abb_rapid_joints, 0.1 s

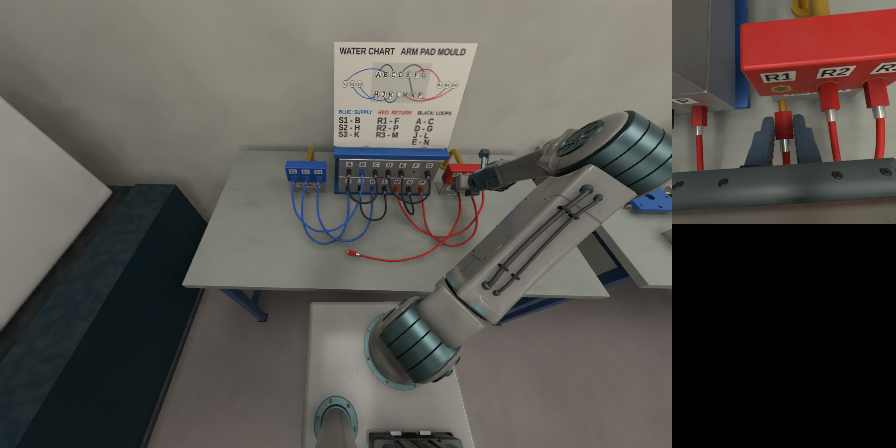R joints 54 44 23 101 32 12 -69, 606 -321 908, 57 -1 -82, -2 -100 0, 19. Torso joints 536. Base. Head 0 55. Camera -4 150 1536, 57 0 -82, 0 -100 0
MoveAbsJ [53.8,43.9,22.7,100.6,31.7,11.5,-69.2], vmax, fine, tool0;
g_MoveTo 19.2;
Set_torso [535.6];
Set_base [0.0,0.0,0.0];
Set_head [-0.1,55.1];

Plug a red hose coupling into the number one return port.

MoveAbsJ [52.8,44.1,21.9,99.7,31.6,12.0,-68.5], vmax, fine, tool0;
g_MoveTo 0.0;
Set_base [-0.1,0.0,0.0];
Set_head [-0.1,55.0];
